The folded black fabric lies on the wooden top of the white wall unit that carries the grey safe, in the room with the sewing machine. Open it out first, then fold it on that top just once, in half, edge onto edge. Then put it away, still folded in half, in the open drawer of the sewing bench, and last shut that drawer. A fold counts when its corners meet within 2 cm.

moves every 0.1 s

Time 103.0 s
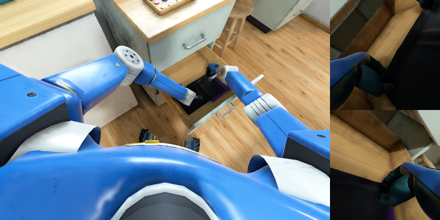C569 R575686388498600510486490599014t515532624i521563626m504561625e583601288 L522688350499600503525503403014t515468624i521438625m504438625e466585321

hold
R495498500501500500500 L500499503
R491498502502500500500 L499499508
R487498503504500500500 L499498513
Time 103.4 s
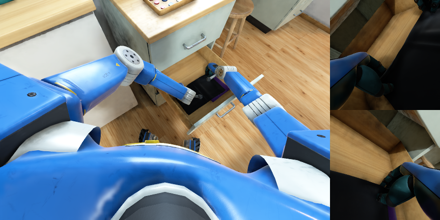C569 R573686389498599512486488598014t515532624i521562625m504561625e582601288 L522688352499600503525503403015t515468624i521438625m504438625e466586321

R485498504504500500500 L498498516
R484498504504500501500 L499498517
R484496505504500501500 L498497517e503497501
R487493505503500500500 L497493514
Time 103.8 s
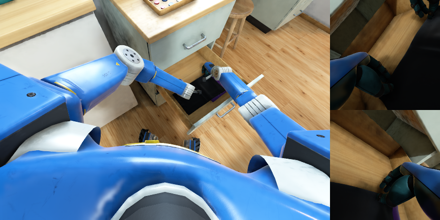C569 R567685392497598517486483597014t515532624i521562625m504561625e579602288 L522687358499600503525503403015t515468624i521438625m504438625e466585321

R490488505502500500500 L496488510
R494481503 L497481506
R497474501 L499475502
R502470497 L502471498
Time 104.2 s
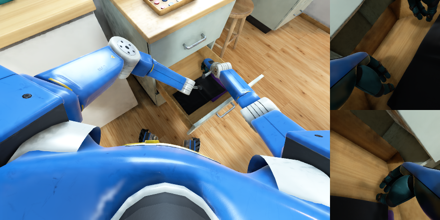C569 R565678393497598518486481597014t515532624i521562625m504561625e581603286 L521680361499600503525503403015t515468624i521438625m504438625e464580325

R504472494 L503473494e496482509
R504481495 L502481495
L501492497500500500500
hold
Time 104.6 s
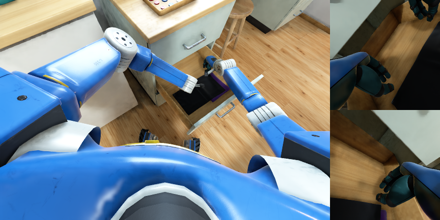C569 R566672392497598518486482597014t515532624i521562625m504561625e587604282 L522674359499600503525503403015t515468624i521438625m504438625e462575327

hold
R499498499
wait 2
R503492495501499500500t500497500i500503500m500503500 L501494496
R507484490 L504488491501501500500
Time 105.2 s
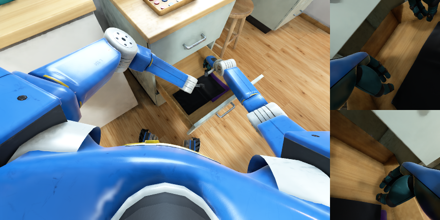C569 R567672391497598519486481597016t515532624i521562625m504562625e588604281 L522674359499600503525503403015t515468624i521438625m504438625e463575327

R513472483502499500500 L508478484
R517463477503499500500 L512471479501502500500
R521458472504498500500 L514465475501502500500e506481506
R523456471504498501500 L514464473501502500500e508480505
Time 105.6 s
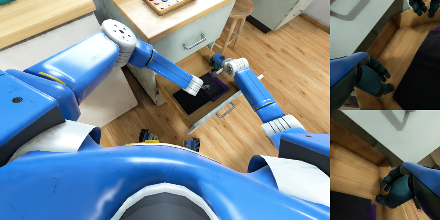C569 R573658383497597523484477596020t515529624i521565625m504564625e599605269 L527663351499600504522504403015t515468624i521438625m504438625e463570329

R525457468504497501500 L513462471501503501500e506479505
R526460466504497501500 L510462470501504501500e506481504
R529466463505497501500 L507460468501505500500e505480504
R531471461506497502500 L505460466501505500500e504479504
